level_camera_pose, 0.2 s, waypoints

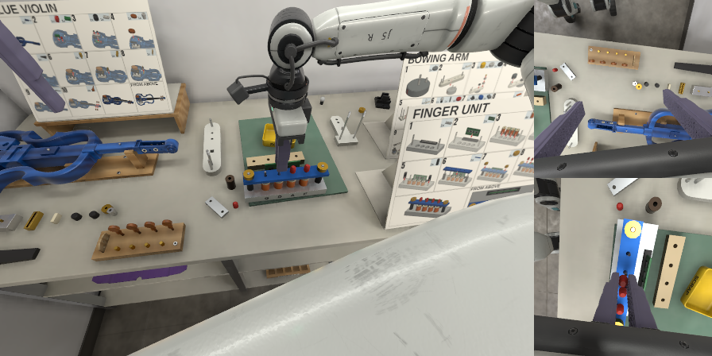R 34 370 324, 0 100 -1, -13 1 99, 14. L -357 160 227, 0 100 0, -93 0 -37, 128. Base. Head -22 53. Camera 506, 0 80 60, 100 0 0
R509593331500600499487501599014 L411540307500600500407500463128 B500500500 E500500

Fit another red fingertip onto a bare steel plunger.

R508596332500600500487500599009
